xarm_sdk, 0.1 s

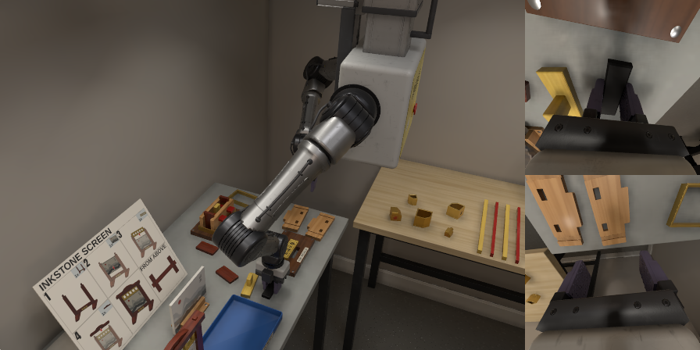R 266 -185 128, 0 0 -100, 100 1 0, 78. L 219 243 14, 0 0 -100, -100 8 0, 27. Base. Camera -161 1259 1114, 32 -78 -53, -93 -38 0
right.set_servo_cartesian([265.7, -184.6, 128.3, -180.0, -0.2, 90.8])
right.set_gripper_position(705)
left.set_servo_cartesian([218.9, 243.2, 14.3, -179.8, 0.0, -94.4])
left.set_gripper_position(246)
base.move(0.0, 0.0, 0.0)

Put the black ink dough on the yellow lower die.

right.set_servo_cartesian([265.7, -183.6, 114.3, -180.0, -0.2, 90.8])
left.set_servo_cartesian([219.2, 239.3, 27.3, -179.8, 0.0, -94.4])
left.set_gripper_position(207)
base.move(-0.1, 0.1, 0.0)
